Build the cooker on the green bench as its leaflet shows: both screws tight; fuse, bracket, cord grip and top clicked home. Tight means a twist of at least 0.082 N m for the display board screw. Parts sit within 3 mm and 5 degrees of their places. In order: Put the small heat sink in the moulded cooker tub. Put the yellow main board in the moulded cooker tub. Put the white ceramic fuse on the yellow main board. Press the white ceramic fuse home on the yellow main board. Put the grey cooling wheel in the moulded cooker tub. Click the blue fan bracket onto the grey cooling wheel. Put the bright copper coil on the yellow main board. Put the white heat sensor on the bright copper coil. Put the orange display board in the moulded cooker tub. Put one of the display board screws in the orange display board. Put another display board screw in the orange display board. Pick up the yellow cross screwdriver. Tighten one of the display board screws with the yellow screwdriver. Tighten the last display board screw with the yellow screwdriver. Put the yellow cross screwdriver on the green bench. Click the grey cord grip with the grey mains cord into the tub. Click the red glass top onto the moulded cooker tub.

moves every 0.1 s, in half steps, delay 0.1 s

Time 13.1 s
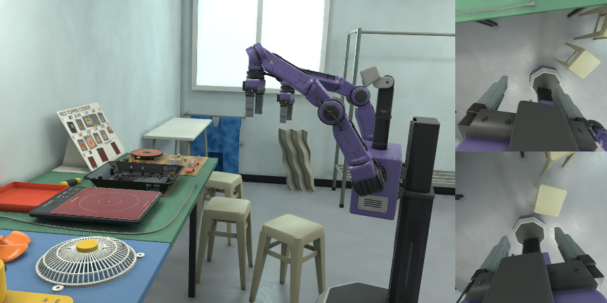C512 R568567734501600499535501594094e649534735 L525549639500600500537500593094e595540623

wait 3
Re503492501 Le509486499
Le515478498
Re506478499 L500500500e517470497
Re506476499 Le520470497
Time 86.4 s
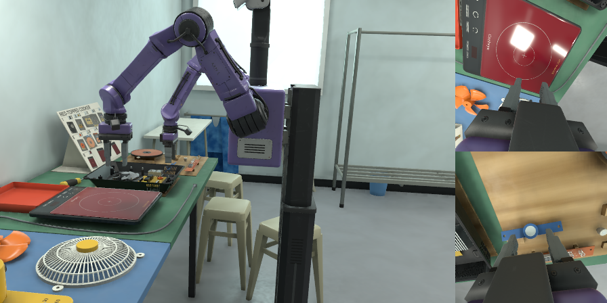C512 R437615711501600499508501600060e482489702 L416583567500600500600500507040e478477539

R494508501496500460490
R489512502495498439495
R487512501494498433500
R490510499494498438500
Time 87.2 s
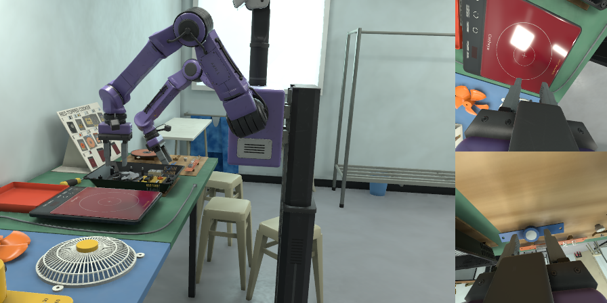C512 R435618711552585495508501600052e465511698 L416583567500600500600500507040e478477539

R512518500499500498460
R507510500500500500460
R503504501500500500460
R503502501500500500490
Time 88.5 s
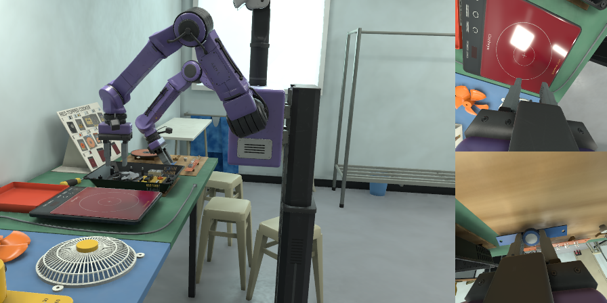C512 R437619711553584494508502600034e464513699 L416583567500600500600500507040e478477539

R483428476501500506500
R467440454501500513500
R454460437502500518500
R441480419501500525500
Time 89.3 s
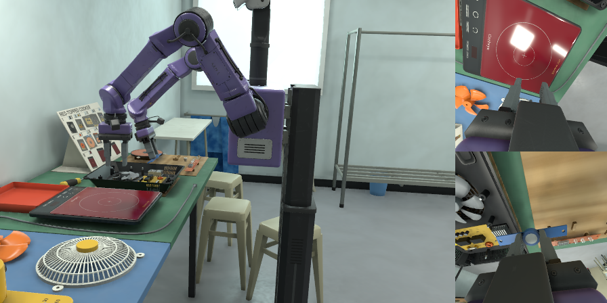C512 R421606689532595497508500600034e468499688 L416583567500600500600500507040e478477539

R427500401501500532500
R429500405501500532500
R433500410502500529500
R444502421501500525500
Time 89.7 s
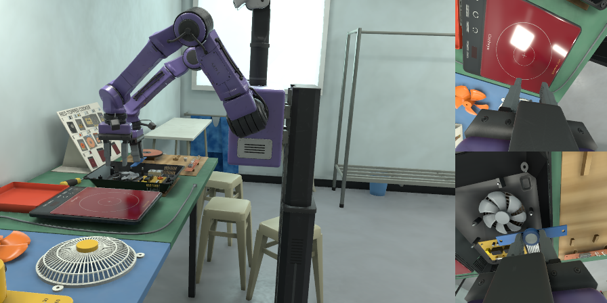C512 R408606671514599498508500600034e466499678 L416583567500600500600500507040e478477539

R457506435501500521500
R474516457500500514500
R486526478501500509500
R495528491
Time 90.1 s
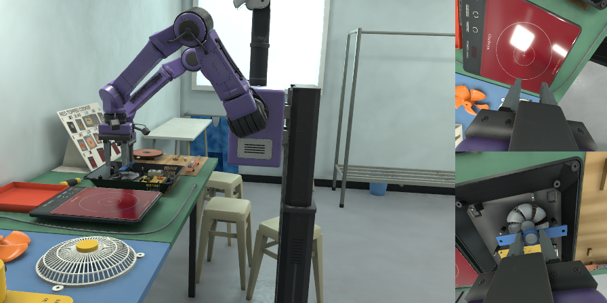C512 R400608661502600499508501600034e465500670 L416583567500600500600500507040e478477539

R496522498
R497512499
hold
hold
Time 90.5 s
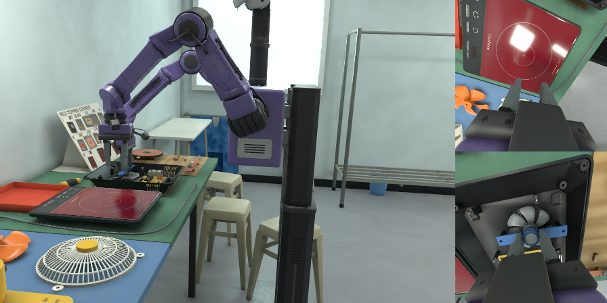C512 R400612660501600500507500600034e464502669 L416583567500600500600500507040e478477539

R498500501
hold
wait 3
R499502498
R495506496498500501500
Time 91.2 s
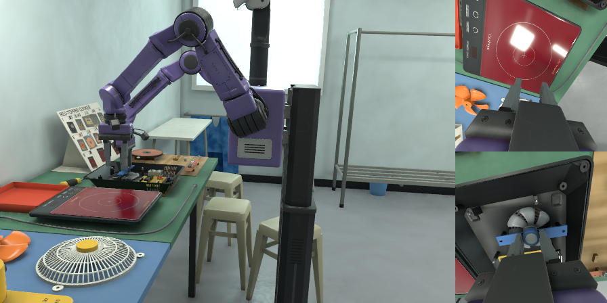C512 R399612660501600500507500600034e463503669 L416583567500600500600500507040e478477539

R495510496
R498512497499500503500
R499512498
R499512498
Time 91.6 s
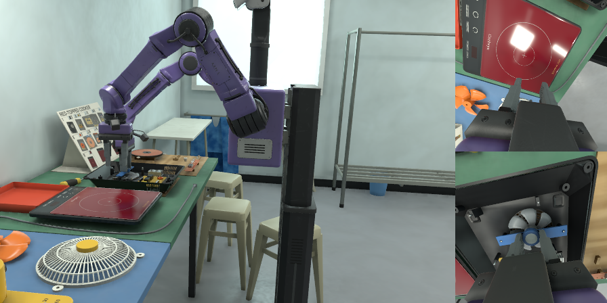C512 R399613659501600499507501600034e463504669 L416583567500600500600500507040e478477539

R499514498
R499514498
R497502499
hold
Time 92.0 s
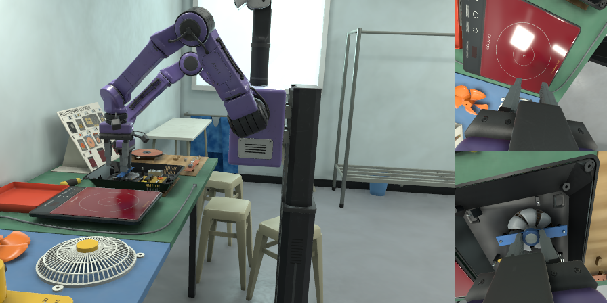C512 R399614659500600499507501600034e462504669 L416583567500600500600500507040e478477539

hold
hold
hold
hold
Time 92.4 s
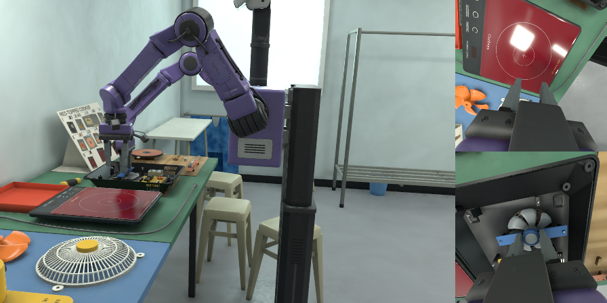C512 R399614659500600499507501600034e463504669 L416583567500600500600500507040e478477539

R498500501
hold
hold
hold
R500500500
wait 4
R500500500500500500514
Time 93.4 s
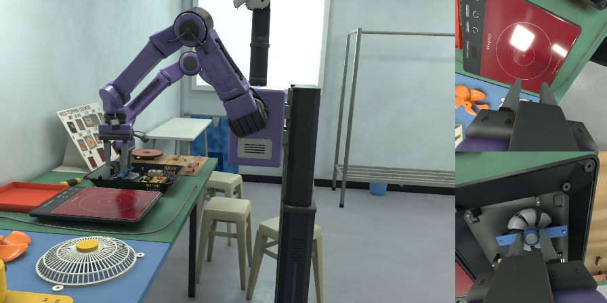C512 R399614660500600499507501600034e463504669 L416583567500600500600500507040e478477539

R500500500500500500510
hold
hold
hold
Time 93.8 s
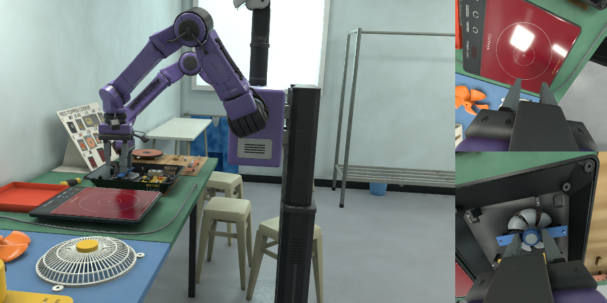C512 R399614660500600499507501600044e463504669 L416583567500600500600500507040e478477539

hold
R499480498 L499506522
R496462498500498500500 L497512544500498500503
R496456500500490500500 L492520575500496500500
R493466504500478500500 L487526597
R488482512499454498500 L485532613500496500495
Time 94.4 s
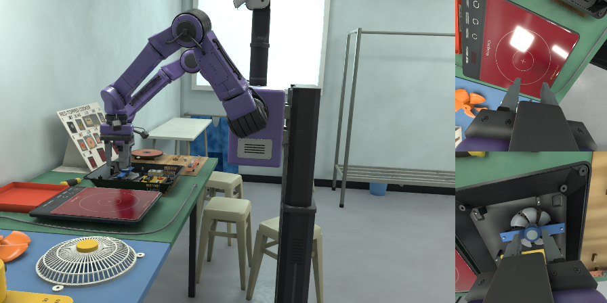C512 R398609659500600499506501600044e464501669 L415585573500600500600500508043e476478543

R480492517500430500500 L484534618500496500500
R477500524500412500500 L484534618501494502500
R475500525500402500503 L485532617501494502500
R474498526500398500500 L483532614501494502500
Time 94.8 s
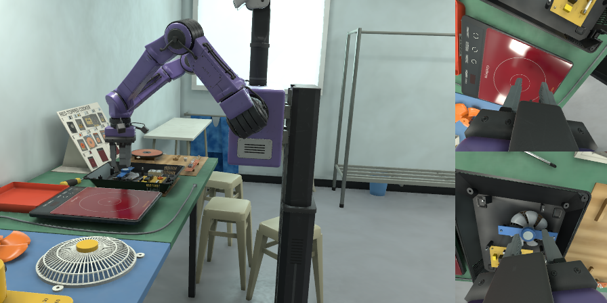C512 R395607662500600499468501595044e464503675 L413591594500600499599500511038e469484558

R474498526500396500494 L482532612
R472500527501394502500 L481532613503496501500e471560563
R474502526501394502500 L482532615503496501497e464570548
R474502526501396502500 L481532618501494502507e459582540
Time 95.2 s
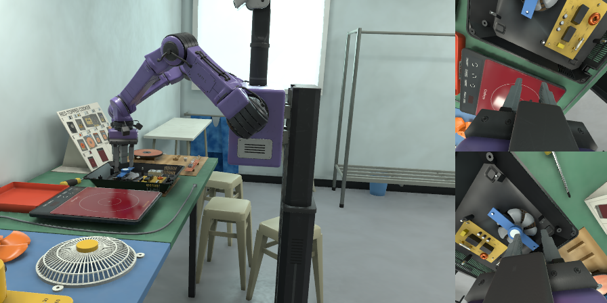C512 R391606666501600499417501555041e462508683 L410597614500600499599500514038e464493571

R474500526501396502500 L480534616e458594538
R472500527501396502500 L482532612501496502500e463600539
R470500528500396500497 L483528602503496501500e473602540
R470502528502396499500 L486522584501494502500e485594540
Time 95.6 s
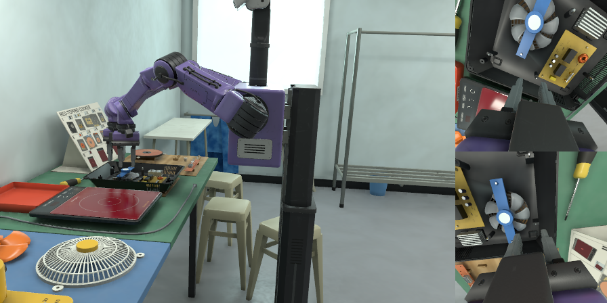C512 R386607671500600500400500492041e460515689 L407603635500600499599500516035e457510579

R473502524501402502500 L489518566e494582536
R482500516501432502500 L494512539e492560514
L496506517e487542494
Le482532478
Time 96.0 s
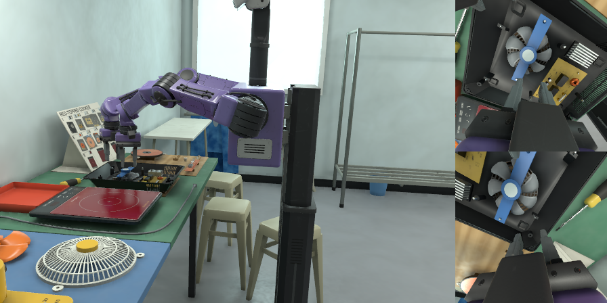C512 R381607676500600501421500438038e459523691 L405606649500600499598500519035e455525585

Le481532477
R499500498500500500500 Le484532477
R500500500500498500503 L498500501500500500503e488534481
R493500507500472500500 L499500506e495532491
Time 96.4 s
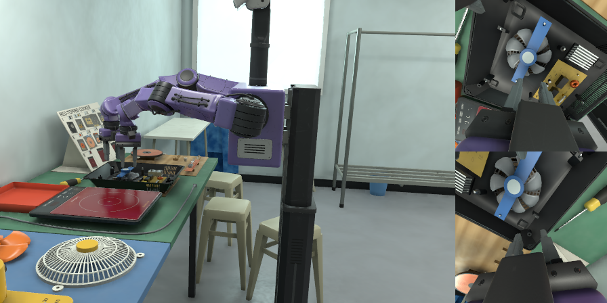C512 R381607676500600501424501435038e458523691 L405606649500600499598500519035e452531581

R485500514500438500495 L499502510500500500496e501528502
R478500518500422500500 L499504510
R480500517500426500500
R484502512500444500500 L499502503
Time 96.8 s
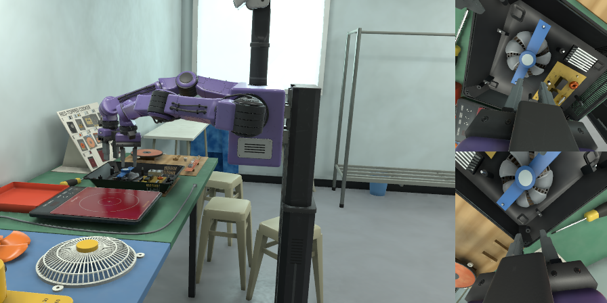C512 R379607678500600501446501416036e458527691 L404607650500600500598500519034e451536581

R491502508500460500500
R493500504501478502500
R497500502501490502503
R498500501
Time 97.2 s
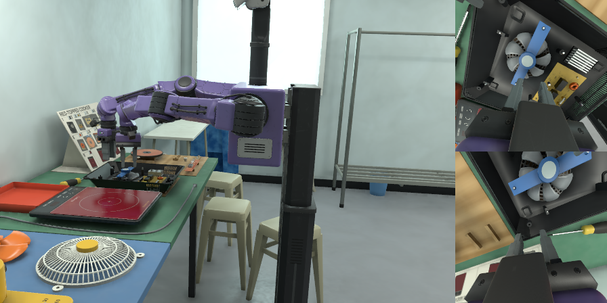C512 R376607680500600501471501404036e457530690 L404607651500600499598500519034e452537582

R500500500500500500500
R500500500500500500495
hold
hold
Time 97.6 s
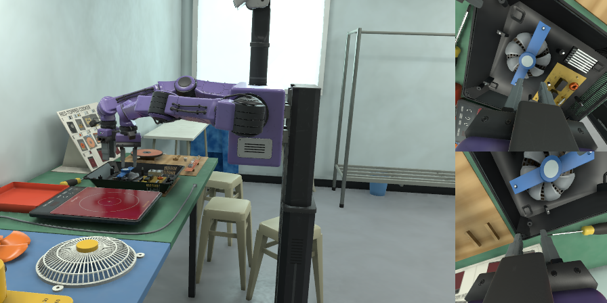C512 R376607680499600501474501404034e457530690 L404607651500600500598500519034e452536582

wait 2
B500500498
B501500490
L500500500 B502500478
R502500503 L499500503 B502500464
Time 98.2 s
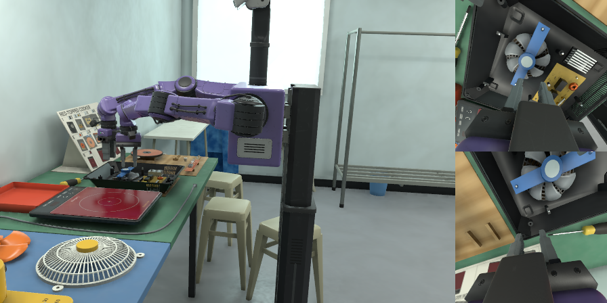C512 R377607681499600501473501404034e457530690 L405607652500600500598500518034e451536582

L500500504 B503500452
R503500505500502500500 L503500505 B504500442
R502500503 B504500434
L501500502 B504500428
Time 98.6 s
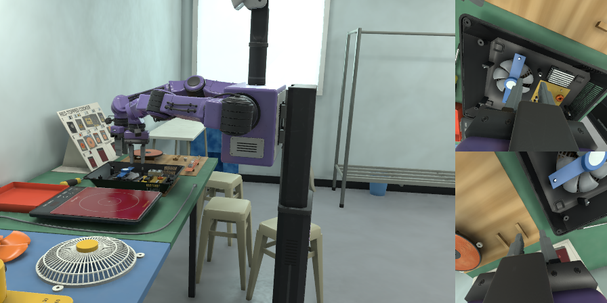C512 R385607699499600501462501407034e468530701 L409607667500600500600500507034e448537595

R503500501 B505500425
B506500423
B505500424
B505500428
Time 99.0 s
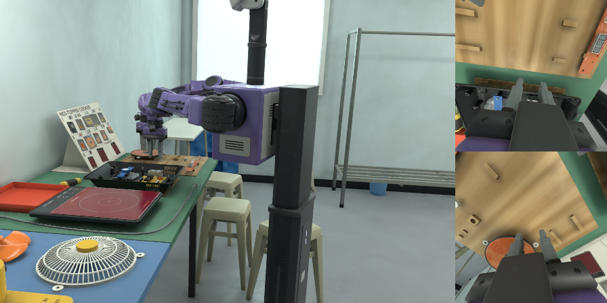C512 R406607731500600502443501418034e488530715 L423607694500600500599500485034e445537616

B504500435
B504500443
B503500453
B502500465
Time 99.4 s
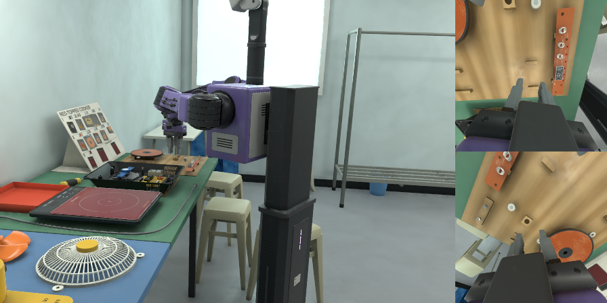C512 R436607758500600501425501433034e509530723 L443607719500600500593500463034e447537635

R496498498 L496500498 B502500478
hold
R495498496 L495500496 B508500503
R496500498 B520500511
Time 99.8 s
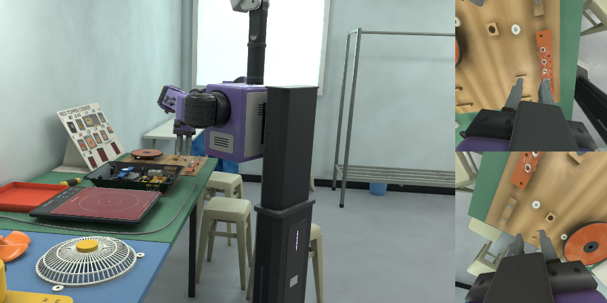C512 R446607766500600501421501439034e516530725 L451607725499600500590500456034e448537642

B534500517
L491506505 B545501521
R493508504 L493506504499498498500 B554501526
L496502500 B559501527
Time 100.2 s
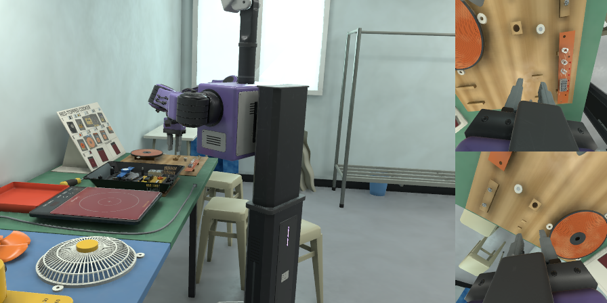C512 R429607769500600502424501435034e501530732 L435607729499600500592501461034e436536646

B559501528
R499498498500498500500 B555501527
B548501524
B538501518
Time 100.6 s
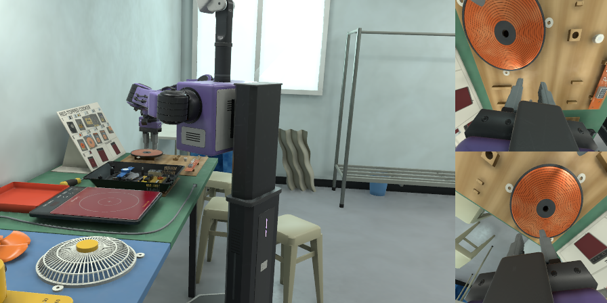C512 R396607776500600501429501429034e471531745 L406607737500600500595500469034e414536653

R506496499 L506496499 B525500512
hold
hold
hold
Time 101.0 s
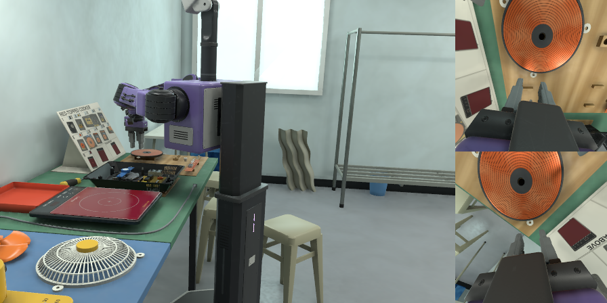C512 R380608778501600501433501426034e457531750 L392608739500600499596499473034e404537656

hold
hold
hold
hold
